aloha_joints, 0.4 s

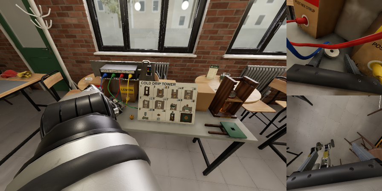R joints -14 120 19 127 115 -76 42, 324 -301 325, 0 0 -100, 0 -100 0, 110. L joints -1 70 -58 55 -12 -50 -20, 206 799 23, 18 93 -33, 98 -15 11, 65. Torso joints 478. Base. Head 60 35. Camera 84 76 588, 41 71 -58, 87 -50 0
[-0.023, 1.228, -1.018, 0.952, -0.211, -0.868, -0.352, 0.59, -0.240, 2.086, 0.339, 2.217, 2.015, -1.326, 0.740, 1.00, 0.478, 0.000, 0.000, 0.000, 1.050, 0.618]

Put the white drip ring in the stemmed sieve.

[0.027, 1.193, -1.006, 0.868, -0.148, -0.834, -0.448, 0.59, -0.240, 2.087, 0.340, 2.216, 2.015, -1.326, 0.740, 1.00, 0.478, 0.000, 0.000, 0.000, 1.049, 0.618]
